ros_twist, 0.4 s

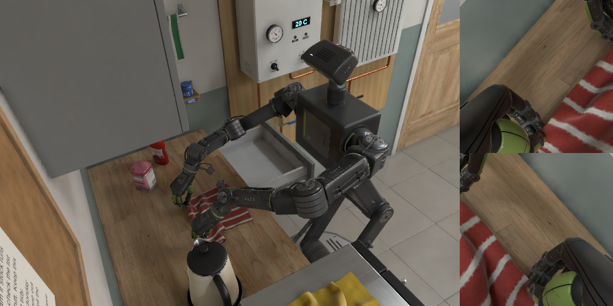R 613 -156 943, 2 1 -100, 95 31 2, 0, tips 17 46 121, 21 59 125, 4 56 124, -13 54 122, -28 55 109. L 609 36 943, 3 0 -100, -96 28 -3, 0, tips 15 -44 122, 19 -57 125, 3 -56 125, -13 -51 122, -27 -53 109. Base. Camera 798 879 2002, -28 -73 -62, -90 43 -9

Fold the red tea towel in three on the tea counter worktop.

right_twist: {linear: {x: 0.001, y: 0.001, z: 0.000}, angular: {x: 0.00, y: 0.00, z: 0.00}}
right_gripper: {position: 0.017}
right_thumb: {thumb_x: -0.010, thumb_y: -0.085, thumb_z: 0.029}
right_index: {index_x: 0.002, index_y: 0.043, index_z: 0.013}
right_middle: {middle_x: -0.001, middle_y: 0.030, middle_z: 0.010}
right_ring: {ring_x: 0.000, ring_y: 0.020, ring_z: 0.000}
right_little: {little_x: 0.000, little_y: 0.023, little_z: 0.000}
left_twist: {linear: {x: 0.001, y: 0.001, z: 0.000}, angular: {x: 0.00, y: 0.00, z: 0.00}}
left_gripper: {position: 0.018}
left_thumb: {thumb_x: -0.008, thumb_y: 0.089, thumb_z: 0.032}
left_index: {index_x: 0.004, index_y: -0.055, index_z: 0.018}
left_middle: {middle_x: -0.001, middle_y: -0.035, middle_z: 0.010}
left_ring: {ring_x: 0.000, ring_y: -0.027, ring_z: 0.000}
left_little: {little_x: -0.001, little_y: -0.026, little_z: 0.000}
cmd_vel: {linear: {x: 0.000, y: 0.000}, angular: {z: 0.000}}
